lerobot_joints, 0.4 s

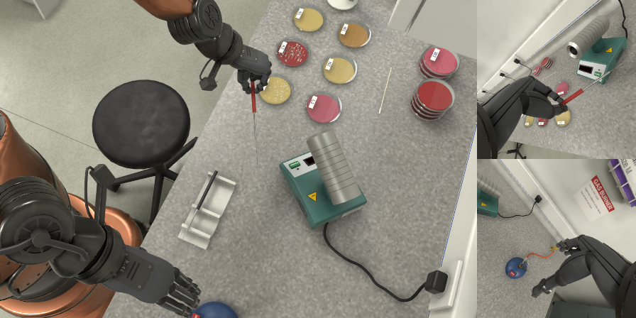R joints -18 33 17 98 -68 46 72, 525 22 357, 0 0 -100, 100 0 0, 81, tips 13 -10 103, 18 89 104, 3 90 105, -11 90 102. L joints 15 29 -21 106 66 0 -70, 488 444 198, 2 -7 -100, -86 -51 2, 0, tips 12 -32 105, 13 -48 106, 5 -37 56, -9 -35 50. Torso joints 280. Camera 648 -16 967, -15 37 -92, 91 40 1
{"right_j1.pos": -17.8, "right_j2.pos": 32.7, "right_j3.pos": 17.2, "right_j4.pos": 97.9, "right_j5.pos": -67.6, "right_j6.pos": 46.2, "right_j7.pos": 71.8, "right_grip.pos": 100, "right_thumb_x.pos": 12.5, "right_thumb_y.pos": -10.3, "right_thumb_z.pos": 103.3, "right_index_x.pos": 17.8, "right_index_y.pos": 89.0, "right_index_z.pos": 104.3, "right_middle_x.pos": 3.3, "right_middle_y.pos": 89.5, "right_middle_z.pos": 105.3, "right_ring_x.pos": -10.6, "right_ring_y.pos": 89.9, "right_ring_z.pos": 102.2, "left_j1.pos": 15.2, "left_j2.pos": 29.1, "left_j3.pos": -21.5, "left_j4.pos": 106.0, "left_j5.pos": 66.2, "left_j6.pos": -0.5, "left_j7.pos": -69.8, "left_grip.pos": 0, "left_thumb_x.pos": 12.3, "left_thumb_y.pos": -31.5, "left_thumb_z.pos": 104.9, "left_index_x.pos": 13.3, "left_index_y.pos": -47.6, "left_index_z.pos": 105.9, "left_middle_x.pos": 5.4, "left_middle_y.pos": -36.6, "left_middle_z.pos": 56.1, "left_ring_x.pos": -8.6, "left_ring_y.pos": -35.0, "left_ring_z.pos": 49.6, "t1.pos": 280.3}

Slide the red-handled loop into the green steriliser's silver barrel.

{"right_j1.pos": -17.8, "right_j2.pos": 32.7, "right_j3.pos": 17.2, "right_j4.pos": 97.8, "right_j5.pos": -67.6, "right_j6.pos": 46.1, "right_j7.pos": 71.7, "right_grip.pos": 100, "right_thumb_x.pos": 12.5, "right_thumb_y.pos": -10.2, "right_thumb_z.pos": 103.3, "right_index_x.pos": 17.8, "right_index_y.pos": 89.0, "right_index_z.pos": 104.3, "right_middle_x.pos": 3.3, "right_middle_y.pos": 89.5, "right_middle_z.pos": 105.3, "right_ring_x.pos": -10.6, "right_ring_y.pos": 89.9, "right_ring_z.pos": 102.2, "left_j1.pos": -5.5, "left_j2.pos": 42.7, "left_j3.pos": -57.4, "left_j4.pos": 95.0, "left_j5.pos": 59.4, "left_j6.pos": 12.9, "left_j7.pos": -41.1, "left_grip.pos": 0, "left_thumb_x.pos": 13.5, "left_thumb_y.pos": -39.2, "left_thumb_z.pos": 102.7, "left_index_x.pos": 14.3, "left_index_y.pos": -40.0, "left_index_z.pos": 103.5, "left_middle_x.pos": 5.3, "left_middle_y.pos": -36.5, "left_middle_z.pos": 55.9, "left_ring_x.pos": -8.6, "left_ring_y.pos": -35.1, "left_ring_z.pos": 49.5, "t1.pos": 280.7}
